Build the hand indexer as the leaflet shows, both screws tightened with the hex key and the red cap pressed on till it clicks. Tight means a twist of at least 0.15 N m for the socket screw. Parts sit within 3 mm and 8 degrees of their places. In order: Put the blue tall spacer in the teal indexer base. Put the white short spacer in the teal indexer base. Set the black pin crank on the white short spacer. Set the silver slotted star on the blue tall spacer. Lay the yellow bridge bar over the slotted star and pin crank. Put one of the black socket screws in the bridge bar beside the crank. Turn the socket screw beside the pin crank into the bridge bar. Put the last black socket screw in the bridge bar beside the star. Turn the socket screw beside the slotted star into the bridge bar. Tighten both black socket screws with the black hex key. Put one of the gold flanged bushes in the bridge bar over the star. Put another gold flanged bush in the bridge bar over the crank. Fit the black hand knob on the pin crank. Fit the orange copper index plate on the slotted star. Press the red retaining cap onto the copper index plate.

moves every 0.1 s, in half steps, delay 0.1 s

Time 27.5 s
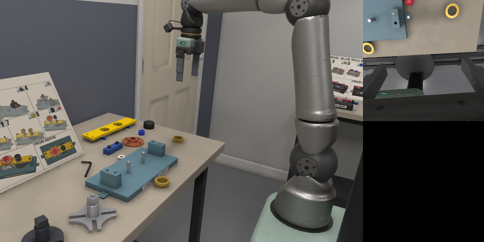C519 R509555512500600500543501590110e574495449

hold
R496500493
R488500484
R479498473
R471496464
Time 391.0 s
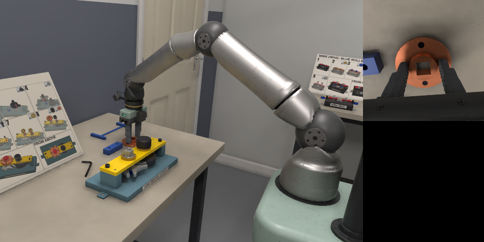C519 R463624531500600500549500587039e523520481

R501500502500500500490
R501500502500500500490
R500500500500500500490
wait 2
R502494499
R501484497
R500472496
R500466493
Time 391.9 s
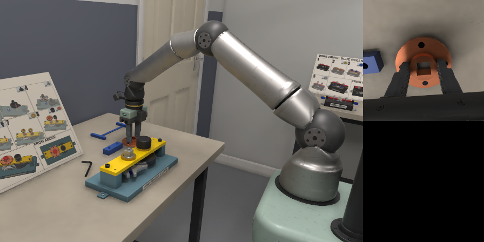C519 R463623531500600500549500587039e524519481

R504456491
R507448484
R503450466
R496456447
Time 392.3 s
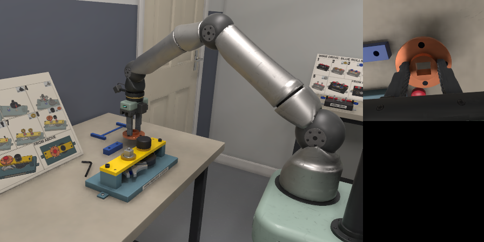C519 R464614529500600500549500587039e526513478

R494460436500498500500
R497462437
R497462437
R498462436
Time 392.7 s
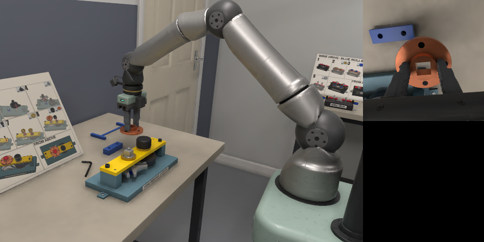C519 R463605516500600500548500588039e529504470

R498462436500498500500
R498464436
R502474438
R506486440499498498500
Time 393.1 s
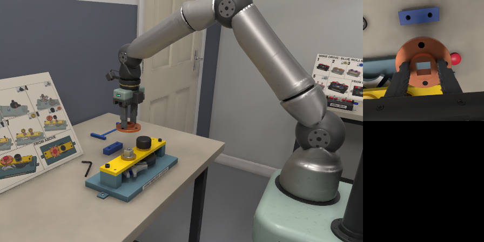C519 R462597501500600500548500588039e533497461

R508492439
R509492438
R511490442
R512490443
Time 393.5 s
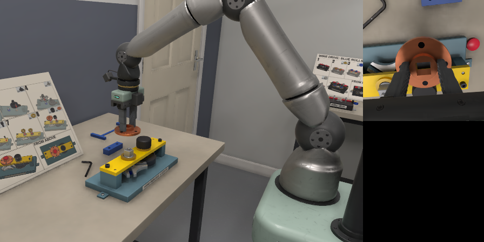C519 R464595488500600500547500588039e536493455

R509492441498498501500
R510492440
R511492442
R511494444
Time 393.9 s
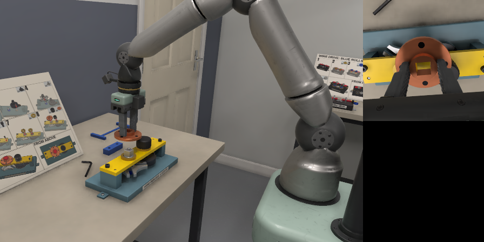C519 R466594475500600500546501589039e540489449

R509504453
R509514464
R506512480
R503502493
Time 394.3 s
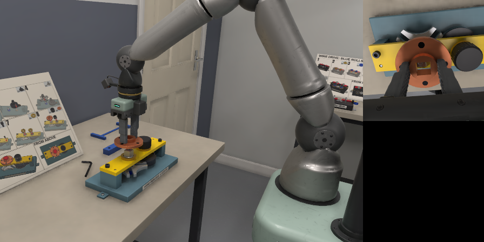C519 R468595465500600500546500589039e541487445

hold
hold
R502506499500498500500
R501514497
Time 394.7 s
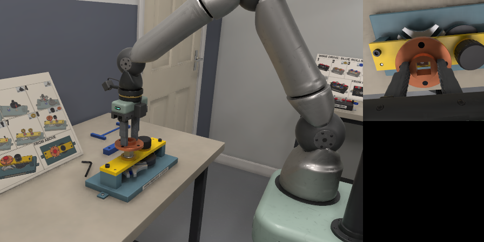C519 R469596463500600499546501589039e541487445

R500510500
R500500500
hold
hold
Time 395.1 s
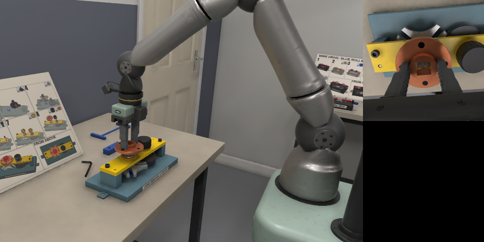C519 R469598463500600499545501589039e540487445

R499498498
R499500498
hold
hold
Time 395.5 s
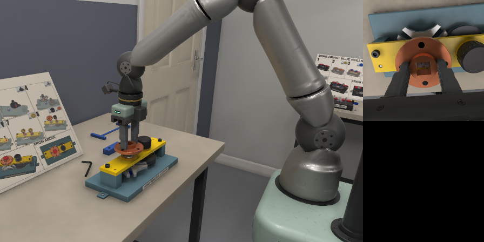C519 R469599463500600499545501589039e540487445

R502496499
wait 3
R500498500
R500500500
hold
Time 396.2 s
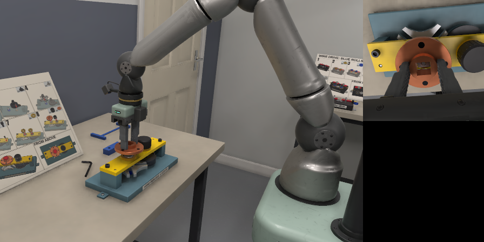C519 R469598463500600499545501589039e540487445

R500502500
R500502500
R500502500
R500502500
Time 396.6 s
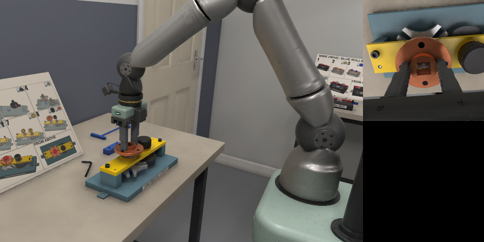C519 R469599463500600499545501589039e540488445

R500504500
R500506500
R502506499
R502506499
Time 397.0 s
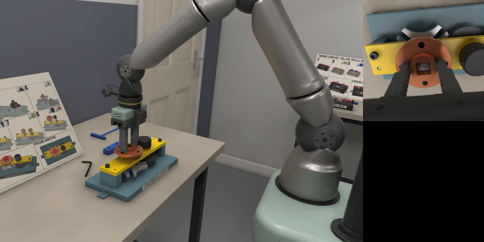C519 R469601463500600499545501589039e539488445

R500506500
R500504500
R501502502
R503500501
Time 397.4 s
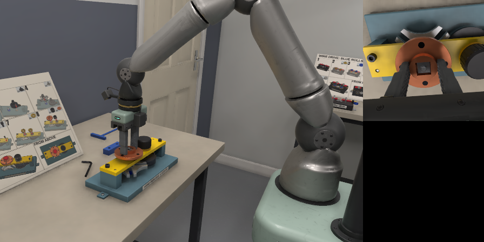C519 R469603463500600499545501589039e538489445

R502500499
R501502497
hold
R502502499
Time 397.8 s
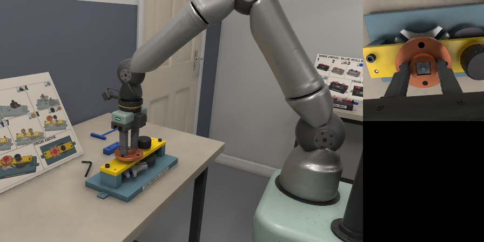C519 R469603463500600499545501589039e538489445

hold
R500502500
R500498500500500500500
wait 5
R502500499500500500514
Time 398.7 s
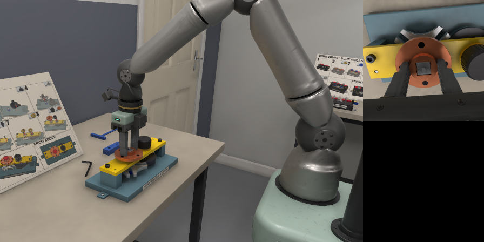C519 R469604463500600500545500589039e538489445

R502500499500500500511
hold
hold
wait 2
R500476500
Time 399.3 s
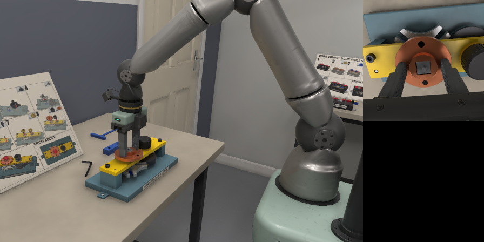C519 R469604463500600500545500589050e538489445

R501454502500498500500
R499464514500486500500
R496490528500474500500
R494500536500470500500
